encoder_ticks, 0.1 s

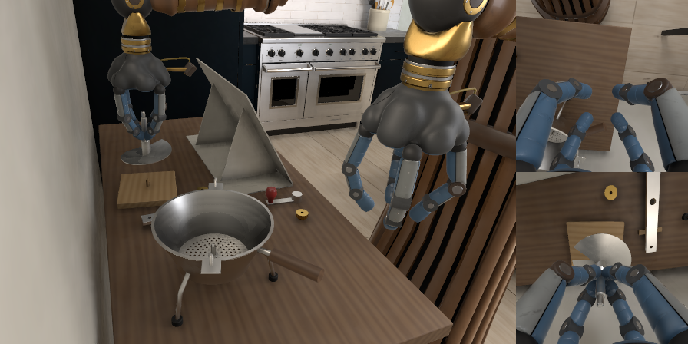R joints 4 21 2 65 -1 -85 -38, 693 -296 172, 1 0 -100, 85 53 0, 6, tips 0 -15 178, 12 1 178, 0 11 178, -13 1 179. L joints -7 -13 3 111 1 -98 -41, 438 221 218, 0 0 -100, -71 71 0, 49, tips 0 35 179, 34 0 179, 0 -34 179, -34 0 179. Torso joints 801. Camera 841 540 508, -42 -78 -47, -89 45 6
2095,2291,2065,2783,2041,1076,1621,6,0,-15,178,12,1,178,0,11,178,-13,1,179,1966,1900,2085,3312,2057,931,1584,49,0,35,179,34,0,179,0,-34,179,-34,0,179,801

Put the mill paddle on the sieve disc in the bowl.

2079,2284,2062,2823,2043,1037,1646,0,0,6,164,-18,-2,157,0,-18,157,18,-2,157,1966,1900,2085,3312,2057,932,1583,49,0,35,179,34,0,179,0,-34,179,-35,0,179,801
